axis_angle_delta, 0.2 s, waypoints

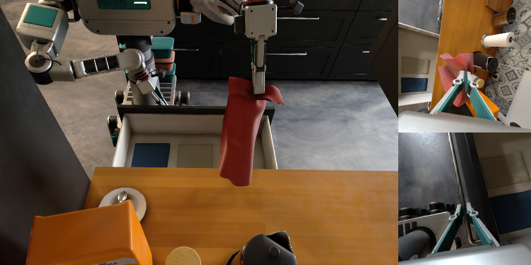R 328 146 827, 11 42 -90, 99 -1 12, 11. L 744 453 1323, 43 10 -90, 90 0 43, 3. Camera 1275 317 1791, -63 -1 -77, -1 100 0

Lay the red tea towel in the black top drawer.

right position: -1.1 0.1 0.0; rotation: 0.27 0.92 0.30 1.3; gripper: 0.0
left position: -0.1 0.0 0.1; gripper: 0.6
